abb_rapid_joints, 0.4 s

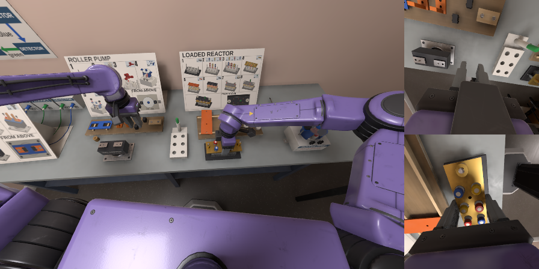R joints 106 30 63 115 73 79 139, 408 -67 55, 0 0 -100, -99 -16 0, 58. L joints 159 55 17 121 -42 -80 69, 425 308 162, 0 0 -100, 15 -99 0, 25. Torso joints 780. Base. Head 5 59. Camera 118 6 620, 52 5 -85, 9 -100 0
T_ROB_R: MoveAbsJ [105.6,29.8,62.6,114.5,72.7,79.0,138.9], vmax, fine, tool0;
T_ROB_R: g_MoveTo 57.8;
T_ROB_L: MoveAbsJ [158.6,54.6,16.9,120.7,-41.7,-79.7,69.0], vmax, fine, tool0;
T_ROB_L: g_MoveTo 25.0;
Set_torso [779.5];
Set_base [0.0,0.0,0.0];
Set_head [5.0,58.6];

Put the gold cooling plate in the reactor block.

T_ROB_R: MoveAbsJ [105.3,29.5,62.5,114.1,72.6,79.0,138.9], vmax, fine, tool0;
T_ROB_R: g_MoveTo 51.8;
T_ROB_L: MoveAbsJ [158.4,54.5,17.0,120.5,-41.6,-79.7,68.8], vmax, fine, tool0;
